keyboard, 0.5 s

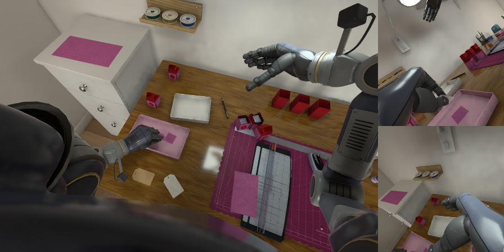R 155 313 324, -81 58 5, 14 11 98, 96, tips 15 -12 123, 21 106 124, 4 106 125, -13 107 122, -28 104 102. L -121 632 274, 55 75 37, -62 67 -42, 0, tips 17 -41 125, 16 -53 126, 6 -44 66, -10 -42 59, -21 -41 54. Camera 1472, 0 89 46, 100 0 0

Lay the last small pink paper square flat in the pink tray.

L> a19 f34 w56 k1 q2 j1 middle 0 -1 -1 ring 0 -1 -1 little 0 -1 -1
